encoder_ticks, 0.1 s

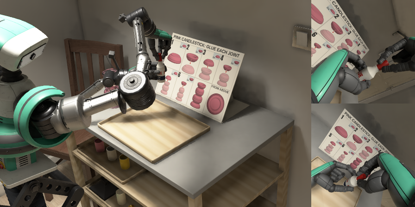R joints 115 45 -78 93 77 -86 43, 578 -160 1155, 1 0 -100, 100 8 1, 5, tips 15 36 125, 24 55 126, 5 56 125, -10 43 56, -22 42 51. L joints 39 0 -36 98 20 -27 97, 579 -159 1094, 17 -98 13, -98 -17 4, 24, tips 14 -24 124, 22 -64 125, 7 -63 125, -10 -43 56, -22 -42 51. Torso joints 230. Base. Camera -416 -1325 1821, 55 67 -50, 74 -67 -9
3352,2555,1159,3107,2926,1074,2543,5,15,36,125,24,55,126,5,56,125,-10,43,56,-22,42,51,2489,2045,1643,3161,2277,1737,3147,24,14,-24,124,22,-64,125,7,-63,125,-10,-43,56,-22,-42,51,230,0,0,2048

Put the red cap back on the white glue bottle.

3351,2555,1158,3108,2925,1074,2543,0,18,56,117,21,42,121,6,48,121,-10,43,56,-21,42,51,2496,2040,1646,3167,2276,1727,3150,10,20,-62,110,21,-45,119,5,-46,116,-10,-43,56,-21,-42,51,230,0,0,2048
